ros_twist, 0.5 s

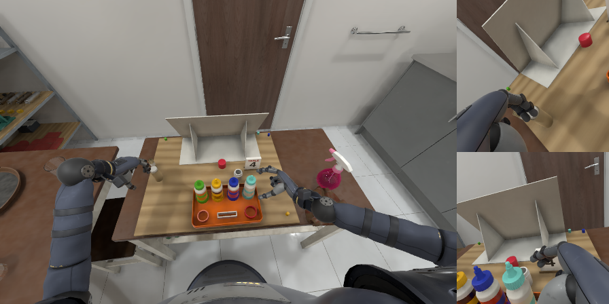R 424 -159 138, 22 78 -59, 97 -16 15, 87, tips 15 -4 125, 24 98 126, 6 98 126, -10 41 66, -22 39 59. L 480 298 151, 0 -1 -100, -92 39 0, 59, tips 15 -10 124, 24 -84 125, 6 -84 125, -10 -41 67, -22 -39 60. Base. Camera 127 -7 702, 63 -6 -77, -9 -100 0

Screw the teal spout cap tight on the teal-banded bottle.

right_twist: {linear: {x: 0.005, y: 0.008, z: -0.072}, angular: {x: 0.55, y: 0.10, z: -0.48}}
right_gripper: {position: 0.084}
right_thumb: {thumb_x: 0.000, thumb_y: 0.008, thumb_z: 0.001}
right_index: {index_x: -0.001, index_y: -0.001, index_z: 0.000}
right_middle: {middle_x: 0.000, middle_y: -0.004, middle_z: 0.000}
right_ring: {ring_x: 0.000, ring_y: 0.000, ring_z: 0.000}
right_little: {little_x: 0.000, little_y: 0.000, little_z: 0.000}
left_twist: {linear: {x: 0.000, y: 0.000, z: 0.000}, angular: {x: 0.00, y: 0.00, z: 0.00}}
left_gripper: {position: 0.059}
left_thumb: {thumb_x: 0.000, thumb_y: 0.000, thumb_z: 0.000}
left_index: {index_x: 0.000, index_y: 0.000, index_z: 0.000}
left_middle: {middle_x: 0.000, middle_y: 0.000, middle_z: 0.000}
left_ring: {ring_x: 0.000, ring_y: 0.000, ring_z: 0.000}
left_little: {little_x: 0.000, little_y: 0.000, little_z: 0.000}
cmd_vel: {linear: {x: 0.000, y: 0.000}, angular: {z: 0.000}}
